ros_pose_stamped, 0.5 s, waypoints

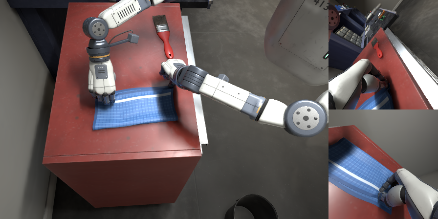R 442 -377 16, -1 1 -100, 66 75 0, 0, tips 15 40 124, 17 55 125, 6 44 73, -10 41 64, -21 39 59. L 265 -273 16, 9 -20 -98, 65 75 -9, 0, tips 12 -43 125, 17 -51 126, 6 -45 63, -10 -43 56, -22 -42 51. Camera 684 1 721, -40 -28 -87, -66 75 6
right_pose: {position: {x: 0.4425, y: -0.3768, z: 0.0155}, orientation: {x: -0.352, y: -0.936, z: -0.003, w: 0.005}}
right_gripper: {position: 0.0000}
right_thumb: {thumb_x: 0.0154, thumb_y: 0.0401, thumb_z: 0.1238}
right_index: {index_x: 0.0167, index_y: 0.0546, index_z: 0.1250}
right_middle: {middle_x: 0.0062, middle_y: 0.0439, middle_z: 0.0728}
right_ring: {ring_x: -0.0098, ring_y: 0.0408, ring_z: 0.0644}
right_little: {little_x: -0.0214, little_y: 0.0392, little_z: 0.0585}
left_pose: {position: {x: 0.2651, y: -0.2734, z: 0.0156}, orientation: {x: 0.344, y: 0.932, z: -0.078, w: 0.079}}
left_gripper: {position: 0.0000}
left_thumb: {thumb_x: 0.0124, thumb_y: -0.0428, thumb_z: 0.1254}
left_index: {index_x: 0.0169, index_y: -0.0509, index_z: 0.1255}
left_middle: {middle_x: 0.0061, middle_y: -0.0454, middle_z: 0.0629}
left_ring: {ring_x: -0.0104, ring_y: -0.0432, ring_z: 0.0562}
left_little: {little_x: -0.0216, little_y: -0.0415, little_z: 0.0513}

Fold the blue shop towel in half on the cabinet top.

right_pose: {position: {x: 0.4436, y: -0.3796, z: 0.0483}, orientation: {x: -0.347, y: -0.938, z: 0.001, w: 0.002}}
right_gripper: {position: 0.0094}
right_thumb: {thumb_x: 0.0152, thumb_y: 0.0297, thumb_z: 0.1240}
right_index: {index_x: 0.0153, index_y: 0.0645, index_z: 0.1250}
right_middle: {middle_x: 0.0062, middle_y: 0.0440, middle_z: 0.0733}
right_ring: {ring_x: -0.0098, ring_y: 0.0408, ring_z: 0.0649}
right_little: {little_x: -0.0211, little_y: 0.0391, little_z: 0.0586}
left_pose: {position: {x: 0.2652, y: -0.2729, z: 0.0311}, orientation: {x: 0.344, y: 0.933, z: -0.073, w: 0.081}}
left_thumb: {thumb_x: 0.0156, thumb_y: -0.0513, thumb_z: 0.1224}
left_index: {index_x: 0.0184, index_y: -0.0430, index_z: 0.1220}
left_middle: {middle_x: 0.0061, middle_y: -0.0439, middle_z: 0.0664}
left_ring: {ring_x: -0.0104, ring_y: -0.0422, ring_z: 0.0587}
left_little: {little_x: -0.0211, little_y: -0.0400, little_z: 0.0533}
